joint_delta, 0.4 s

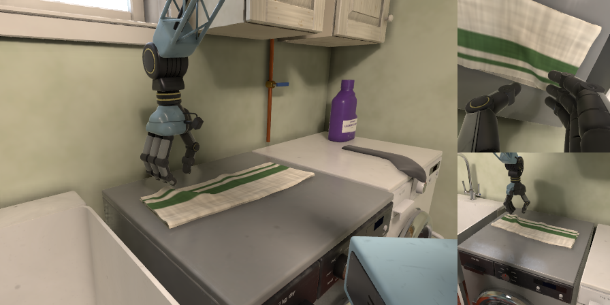R joints -55 39 -10 89 5 52 -99, 560 543 73, 4 -3 -100, -80 59 -5, 49, tips 0 -37 176, 30 36 178, 0 35 178, -30 36 178. Torso joints 450. Camera -134 364 326, 96 5 -28, 5 -100 0

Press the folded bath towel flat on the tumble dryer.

R533507532518471465354501t500499500i500500500m500500500r500500500
